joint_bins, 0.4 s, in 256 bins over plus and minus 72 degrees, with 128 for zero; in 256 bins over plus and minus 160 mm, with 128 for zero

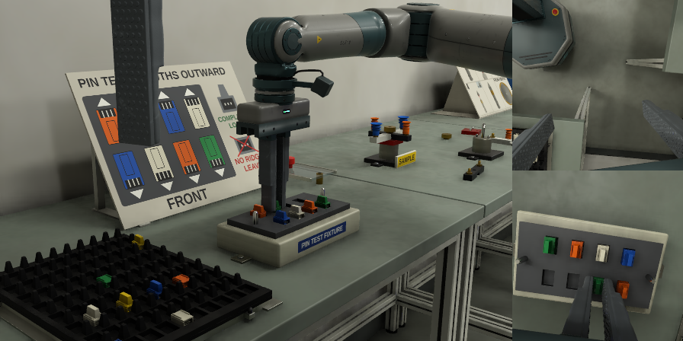R joints 97 43 -95 113 -85 88 -97, 557 -205 55, 0 1 -100, 23 97 1, 14. L joints 8 122 14 121 129 -91 33, 368 436 285, 0 0 -100, 0 100 0, 128. Torso joints 629. Base. Camera 146 641 344, 45 -86 -24, -89 -46 0

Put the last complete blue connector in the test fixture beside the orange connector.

128 128 128 128 128 128 128 58 128 128 128 128 128 128 128 255 128 128 128 128
